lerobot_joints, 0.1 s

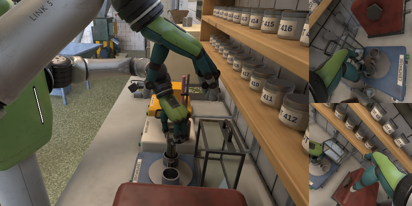R joints 104 16 -62 78 76 -94 32, 585 0 426, 0 0 -100, 88 47 0, 96, tips 15 -12 123, 21 106 124, 4 106 125, -13 107 122, -28 104 102. L joints 77 60 -69 117 73 -69 27, 519 198 179, 0 0 -100, -86 51 0, 26, tips 16 -25 124, 24 -66 125, 6 -67 125, -10 -43 56, -22 -42 51. Camera 685 -358 577, -34 84 -43, 93 38 0
{"right_j1.pos": 104.3, "right_j2.pos": 16.3, "right_j3.pos": -61.6, "right_j4.pos": 77.8, "right_j5.pos": 75.8, "right_j6.pos": -93.7, "right_j7.pos": 32.2, "right_grip.pos": 100, "right_thumb_x.pos": 14.9, "right_thumb_y.pos": -11.9, "right_thumb_z.pos": 123.1, "right_index_x.pos": 21.1, "right_index_y.pos": 105.6, "right_index_z.pos": 124.2, "right_middle_x.pos": 3.9, "right_middle_y.pos": 106.2, "right_middle_z.pos": 125.3, "right_ring_x.pos": -12.6, "right_ring_y.pos": 106.7, "right_ring_z.pos": 121.6, "right_little_x.pos": -28.1, "right_little_y.pos": 104.3, "right_little_z.pos": 102.2, "left_j1.pos": 77.3, "left_j2.pos": 60.0, "left_j3.pos": -68.6, "left_j4.pos": 116.9, "left_j5.pos": 73.0, "left_j6.pos": -68.5, "left_j7.pos": 26.6, "left_grip.pos": 27, "left_thumb_x.pos": 15.5, "left_thumb_y.pos": -24.9, "left_thumb_z.pos": 124.4, "left_index_x.pos": 24.0, "left_index_y.pos": -65.8, "left_index_z.pos": 125.4, "left_middle_x.pos": 5.6, "left_middle_y.pos": -66.7, "left_middle_z.pos": 125.4, "left_ring_x.pos": -10.2, "left_ring_y.pos": -43.2, "left_ring_z.pos": 56.0, "left_little_x.pos": -21.9, "left_little_y.pos": -41.7, "left_little_z.pos": 50.7}

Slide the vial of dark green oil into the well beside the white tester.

{"right_j1.pos": 104.3, "right_j2.pos": 16.3, "right_j3.pos": -61.6, "right_j4.pos": 77.8, "right_j5.pos": 75.8, "right_j6.pos": -93.7, "right_j7.pos": 32.2, "right_grip.pos": 100, "right_thumb_x.pos": 14.9, "right_thumb_y.pos": -11.9, "right_thumb_z.pos": 123.1, "right_index_x.pos": 21.1, "right_index_y.pos": 105.6, "right_index_z.pos": 124.2, "right_middle_x.pos": 3.9, "right_middle_y.pos": 106.2, "right_middle_z.pos": 125.3, "right_ring_x.pos": -12.6, "right_ring_y.pos": 106.7, "right_ring_z.pos": 121.6, "right_little_x.pos": -28.1, "right_little_y.pos": 104.3, "right_little_z.pos": 102.2, "left_j1.pos": 76.7, "left_j2.pos": 60.1, "left_j3.pos": -68.8, "left_j4.pos": 117.0, "left_j5.pos": 72.4, "left_j6.pos": -68.0, "left_j7.pos": 26.7, "left_grip.pos": 12, "left_thumb_x.pos": 17.5, "left_thumb_y.pos": -47.2, "left_thumb_z.pos": 118.2, "left_index_x.pos": 22.2, "left_index_y.pos": -55.0, "left_index_z.pos": 122.4, "left_middle_x.pos": 5.4, "left_middle_y.pos": -54.9, "left_middle_z.pos": 120.6, "left_ring_x.pos": -10.5, "left_ring_y.pos": -42.8, "left_ring_z.pos": 55.9, "left_little_x.pos": -21.5, "left_little_y.pos": -41.7, "left_little_z.pos": 50.6}
